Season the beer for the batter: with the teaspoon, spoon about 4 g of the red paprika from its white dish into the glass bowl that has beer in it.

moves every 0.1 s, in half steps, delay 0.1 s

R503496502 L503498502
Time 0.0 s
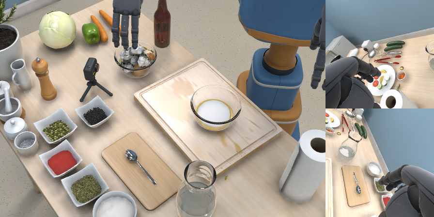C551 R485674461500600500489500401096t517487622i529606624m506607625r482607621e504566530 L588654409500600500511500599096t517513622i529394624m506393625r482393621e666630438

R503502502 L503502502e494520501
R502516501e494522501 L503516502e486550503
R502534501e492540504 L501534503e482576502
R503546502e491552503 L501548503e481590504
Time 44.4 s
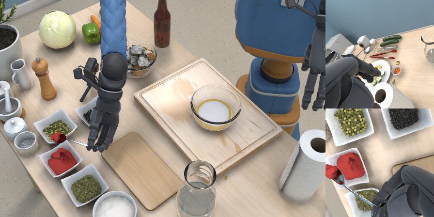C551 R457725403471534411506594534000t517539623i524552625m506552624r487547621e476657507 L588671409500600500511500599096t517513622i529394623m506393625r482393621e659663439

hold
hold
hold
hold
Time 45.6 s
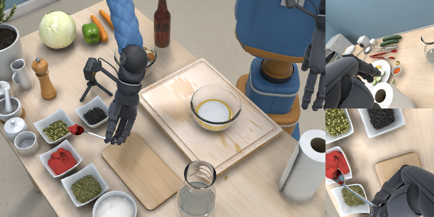C551 R473721408469535412509593534000t517539623i524552625m506552624r487547621e475656510 L588671409500600500511500599096t517513622i529394623m506393625r482393621e659663439

R584476523501506498500
R584480523501504498500
R584484523501504498500e506494477
R584488523501506498500e508496471
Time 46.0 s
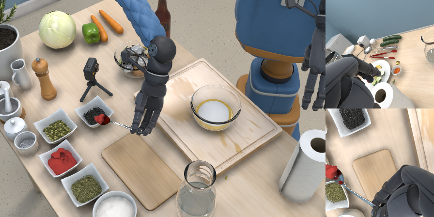C551 R491717413466537414511593535000t517539623i524552625m506552624r487547621e476655509 L588671409500600500511500599096t517513622i529394623m506393625r482393621e658663439

R585488521501506498500e510504468
R584492523504504498500e511510466
R584494523502504497500
R585496524501506498500
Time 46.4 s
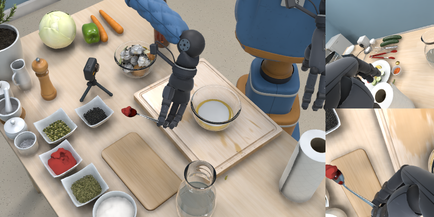C551 R508716418463539415514592536000t517539623i524552625m506552624r487547621e478657502 L588671409500600500511500599096t517513622i529394623m506393625r482393621e658663439

R586496523501506498500
R586496523501506498500
R584496523501506498500
R584496523501504498500
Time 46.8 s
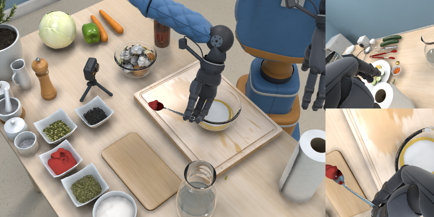C551 R527716422460540418517592536000t517539623i524552625m506552624r487547621e483660491 L588671409500600500511500599096t517513622i529394623m506393625r482393621e658663439

R582496525501504498500e541512441
R581498524502506497500e546512439
R579500523e549516442
R576502523503504499500e552522446
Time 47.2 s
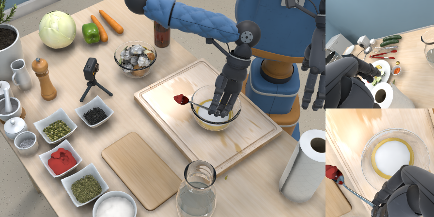C551 R544716427458541419520591536000t517539623i524552625m506552624r487547621e493663479 L588671409500600500511500599096t517513622i529394623m506393625r482393621e658663439

R573502521501506498500e554522450
R570502519501506498500e554518452
R562502518501504498500
R556502517501502498500
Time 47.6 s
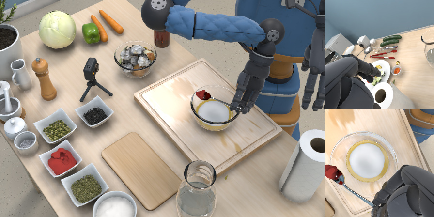C551 R558717431455543422522590536000t517539623i524552625m506552624r487547621e504668468 L588671409500600500511500599096t517513622i529394623m506393625r482393621e658663439

R546502514501502498500
R536500510e533496477
R526498508500502500500e525484478
R515498506e517484485
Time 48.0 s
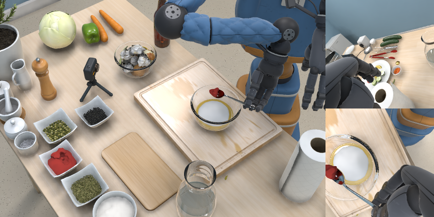C551 R566718433454543422523590536000t517539623i524552625m506552624r487547621e512668463 L588671409500600500511500599096t517513622i529394623m506393625r482393621e658663439

R508500503
R503498502
hold
hold
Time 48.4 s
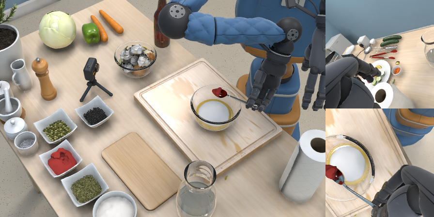C551 R567718434454543423524590536000t517539623i524552625m506552624r487547621e513667462 L588671409500600500511500599096t517513622i529394623m506393625r482393621e658663439

hold
hold
R501498503
hold
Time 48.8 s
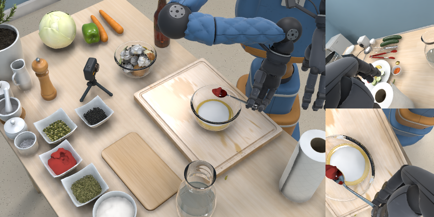C551 R567718434454543423524590537000t517539623i524552625m506552624r487547621e513667462 L588671409500600500511500599096t517513622i529394623m506393625r482393621e658663439

R501498503
hold
hold
R501496503502498497500
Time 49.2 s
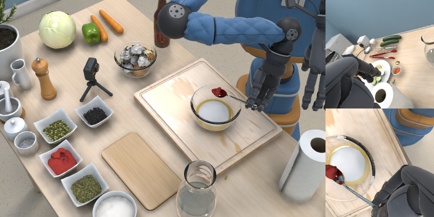C551 R567718434454544423524590537000t517539623i524552625m506552624r487547621e512667462 L588671409500600500511500599096t517513622i529394623m506393625r482393621e658663439

R502496504507496490500
R503494507514492483500
R502492508517490478500
R500490507520488475500
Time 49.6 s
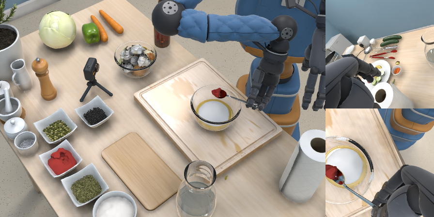C551 R567718435464555425532583546000t517539623i524552625m506552624r487547621e506666466 L588671409500600500511500599096t517513622i529394623m506393625r482393621e658663439

R499490509521486473500
R498490506522488471500t502517494i499487495m500495498
R498490506522488471500
R497490505519486472500
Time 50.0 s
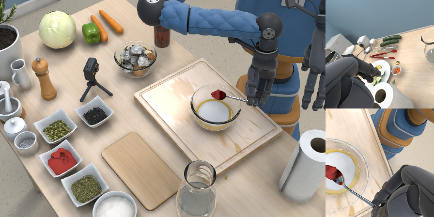C551 R567717436484573433542566562000t517539623i524552625m506552625r487547621e497664474 L588671409500600500511500599096t517513622i529394623m506393625r482393621e658663439

R497490505519486472500
R497490505522488471500
R496490502522488471500
R494492501521488473500
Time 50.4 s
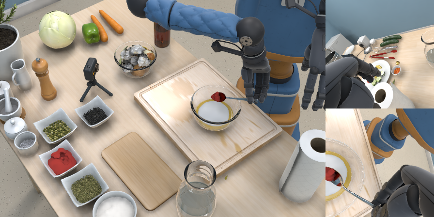C551 R567715437508583445548545575000t517539623i524552625m506552625r487547621e490664481 L588671409500600500511500599096t517513622i529394623m506393625r482393621e658663439

R492492502521486473500
R492492502521486473500
R493494500521488473500
R491494499521488473500
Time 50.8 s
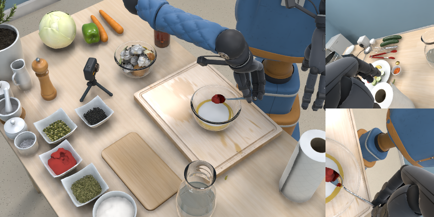C551 R566714438530587461547522585000t517539623i524552625m506552625r487547621e488666485 L588671409500600500511500599096t517513622i529394623m506393625r482393621e658663439

R491494499521486473500
R489494498521486473500
R489496498521488473500
R491498496521488473500
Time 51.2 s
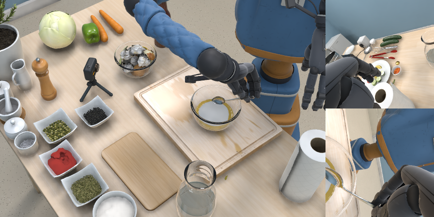C551 R563713437552583479540498591000t516539623i524552625m506552625r487547621e490669485 L588671409500600500511500599096t517513622i529394623m506393625r482393621e658663439

R492498497520488475500
R494498498514492480500
R497498501508494488500
hold
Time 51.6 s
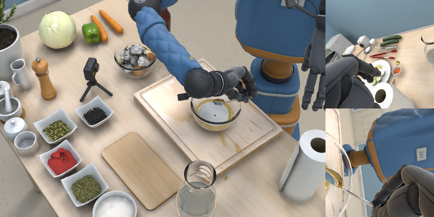C551 R562713437565576492533482593000t516539623i524552625m506552625r487547621e492673483 L588671409500600500511500599096t517513622i529394623m506393625r482393621e658663439

hold
hold
hold
R502498501
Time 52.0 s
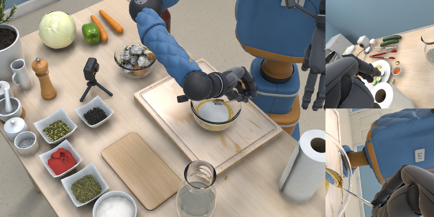C551 R562713437565576492532482593000t516539623i524552625m506552625r487547621e493673483 L588671409500600500511500599096t517513622i529394623m506393625r482393621e658663439

Rt504517494m500494497
hold
R499490502500502500500
R491478499497504501500
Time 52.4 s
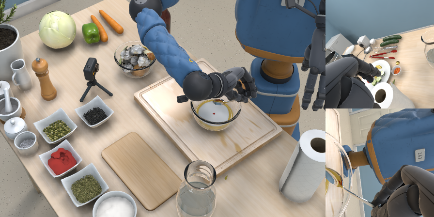C551 R562713437565576492533482593000t517539623i524552625m506552625r487547621e492673483 L588671409500600500511500599096t517513622i529394623m506393625r482393621e658663439

R475466490493510503500
R456454482488516504500
R443458478484520506500
R432472473480524508500
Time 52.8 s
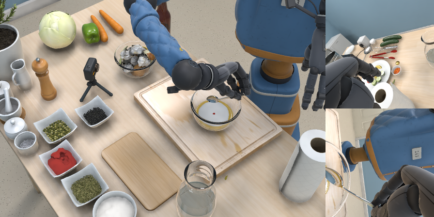C551 R552705432561576479543491590000t517539623i524552625m506552625r487547621e487668488 L588671409500600500511500599096t517513622i529394623m506393625r482393621e658663439

R427484469478528507500
R424490470478528507500
R421494470477528509500
R421494470477530509500
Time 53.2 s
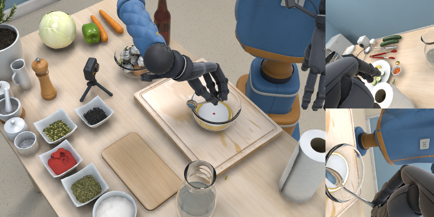C551 R535703424550574454561508579000t517539623i524552625m506552625r487547621e481664498 L588671409500600500511500599096t517513622i529394623m506393625r482393621e658663439

R424496470478530507500
R425498471478528507500e485482533
R424502473477528509500
R423502471476528507500
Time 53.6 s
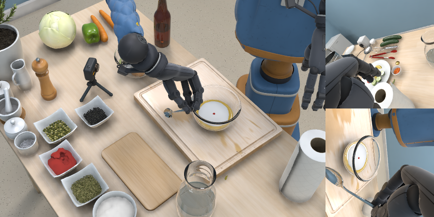C551 R517703416534566433575523561000t517539623i524552625m506552625r487547621e477660506 L588671409500600500511500599096t517513622i529394623m506393625r482393621e658663439

R424506473477528509500
R426506474477528509500
R426504474478528507500
R426504474478530507500
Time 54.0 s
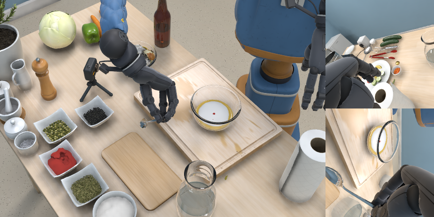C551 R499705409515555418585536539000t517539623i524552625m506552625r487547621e475659512 L588671409500600500511500599096t517513622i529394623m506393625r482393621e658663439

R425504475477530509500
R425504475476528507500
R428504475477528509500
R428506475477530509500
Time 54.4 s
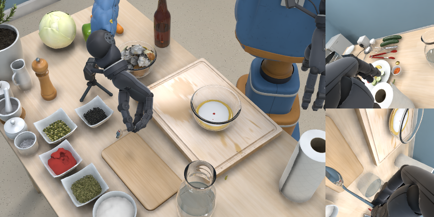C551 R481706403493540409588546513000t517539623i524552625m506552625r487547621e475660516 L588671409500600500511500599096t517513622i529394623m506393625r482393621e658663439

R428506475477528509500
R428508475478528507500
R430510474477528506500
R432516475477528509500
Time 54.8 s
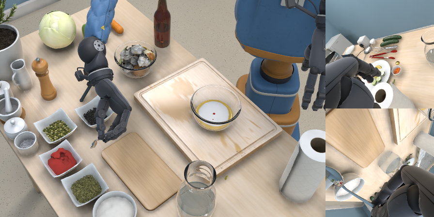C551 R464708397472524407586550487000t517539623i524552625m506552625r487547621e475663515 L588671409500600500511500599096t517513622i529394623m506393625r482393621e658663439

R433520474477528509500
R435522475478528507500
R448522481482524505500
R466516489488516504500
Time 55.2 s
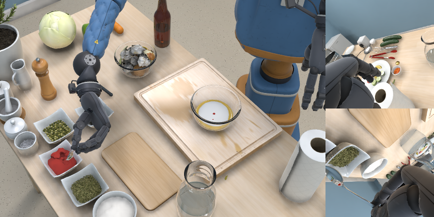C551 R449713391453508412578550463000t517539623i524552625m506552625r487547621e479672511 L588671409500600500511500599096t517513622i529394623m506393625r482393621e658663439

R483508496493508503500
hold
R502496501499502502500
R503496502
